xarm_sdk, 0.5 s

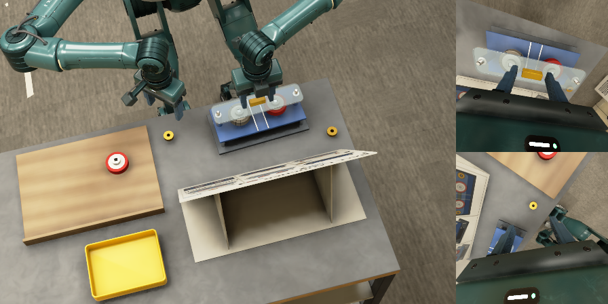R 416 -211 148, 0 0 -100, -82 -58 0, 71. L 467 5 117, 0 0 -100, 11 99 0, 57. Base. Camera 1282 -344 1533, -44 14 -88, 38 92 -4
right.set_servo_cartesian([416.2, -211.1, 148.3, 179.9, -0.1, -54.7])
right.set_gripper_position(546)
left.set_servo_cartesian([467.0, 5.4, 117.1, -180.0, 0.0, 173.8])
left.set_gripper_position(439)
base.move(0.0, 0.0, 0.0)

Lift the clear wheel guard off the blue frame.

right.set_servo_cartesian([416.2, -210.8, 148.2, 179.9, -0.1, -54.7])
left.set_servo_cartesian([467.4, 5.6, 116.2, -179.9, 0.0, 173.8])
left.set_gripper_position(183)
base.move(0.0, 0.1, 0.0)
